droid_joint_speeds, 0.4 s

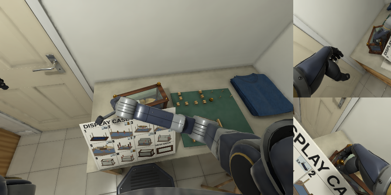R joints 7 34 -72 95 6 -78 47, 423 85 975, -1 0 -100, 92 39 0, 16, tips 15 32 124, 24 61 125, 6 64 125, -9 40 59, -21 40 53. L joints 94 67 -45 101 99 -94 -28, 377 412 1259, 18 -11 -98, -85 49 -21, 66, tips 15 -6 125, 21 -87 125, 4 -87 125, -12 -88 122, -27 -89 109. Torso joints 728. Base. Head -9 56. Camera 102 -9 1576, 54 -8 -83, -15 -99 0

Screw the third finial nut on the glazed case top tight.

[-0.62, 0.12, 0.35, -0.24, -0.34, -0.72, 1.04, 0.86, -0.007, -0.040, 0.013, 0.004, 0.017, 0.004, 0.000, 0.022, 0.008, 0.000, -0.003, 0.000, -0.001, -0.001, 0.001, 0.00, 0.00, 0.00, 0.01, 0.00, 0.00, 0.01, 0.31, 0.000, 0.000, 0.000, 0.000, 0.000, 0.000, 0.000, 0.000, 0.000, 0.000, 0.000, 0.000, 0.000, 0.000, 0.000, 0.000, 0.000, 0.000, 0.000, 0.00, 0.00]
